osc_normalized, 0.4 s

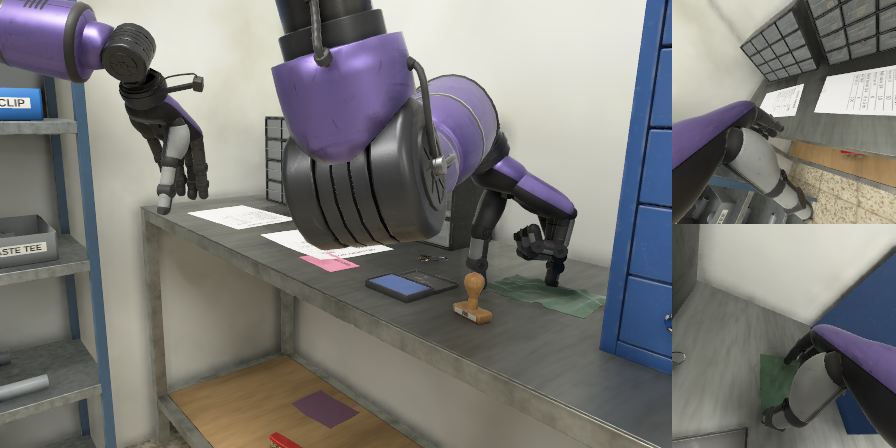R 602 -738 906, 0 0 -100, 29 -96 0, 80, tips 27 10 218, 26 155 219, 11 76 127, -17 70 114, -37 68 103. L 764 -26 1007, 0 0 -100, -100 0 0, 168, tips 26 19 216, 37 -182 218, 7 -183 219, -22 -184 213, -49 -181 180. Camera -349 -502 1207, 97 11 -22, 11 -99 1

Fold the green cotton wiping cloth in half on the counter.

[0.003, -0.008, 0.083, 0.012, 0.001, -0.148, 0.26, -0.002, 0.043, -0.004, -0.005, -0.058, -0.005, 0.000, 0.000, 0.043, 0.000, -0.001, 0.032, -0.007, 0.000, 0.032, 0.000, 0.000, 0.000, 0.000, 0.000, 0.000, -1.00, 0.000, 0.000, 0.000, 0.000, 0.000, 0.000, 0.000, 0.000, 0.000, 0.000, 0.000, 0.000, 0.000, 0.000, 0.000]
